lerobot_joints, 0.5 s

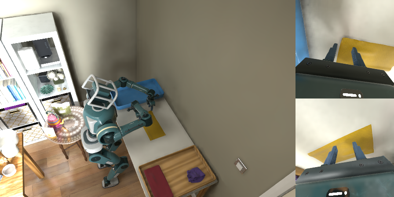R joints 95 -3 -111 94 -99 74 -70, 403 67 840, 23 -8 -97, 20 98 -3, 48. L joints 79 29 -90 73 -95 80 46, 551 161 827, 0 -5 -100, 4 -100 5, 45. Torso joints 356. Base. Camera -37 -1085 2451, 27 62 -73, 93 -36 4
{"right_j1.pos": 95.4, "right_j2.pos": -2.5, "right_j3.pos": -111.5, "right_j4.pos": 93.9, "right_j5.pos": -99.0, "right_j6.pos": 74.1, "right_j7.pos": -69.7, "right_grip.pos": 44, "left_j1.pos": 79.2, "left_j2.pos": 29.4, "left_j3.pos": -90.1, "left_j4.pos": 73.1, "left_j5.pos": -95.5, "left_j6.pos": 80.1, "left_j7.pos": 46.4, "left_grip.pos": 41, "t1.pos": 355.8, "forward.pos": 0.0, "left.pos": 0.0, "turn_left.pos": 0.0}

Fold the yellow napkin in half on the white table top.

{"right_j1.pos": 93.1, "right_j2.pos": -10.6, "right_j3.pos": -111.1, "right_j4.pos": 84.6, "right_j5.pos": -98.7, "right_j6.pos": 73.6, "right_j7.pos": -78.2, "right_grip.pos": 42, "left_j1.pos": 79.2, "left_j2.pos": 29.4, "left_j3.pos": -90.1, "left_j4.pos": 73.1, "left_j5.pos": -95.4, "left_j6.pos": 80.1, "left_j7.pos": 46.3, "left_grip.pos": 41, "t1.pos": 355.8, "forward.pos": 0.0, "left.pos": -0.1, "turn_left.pos": 0.0}
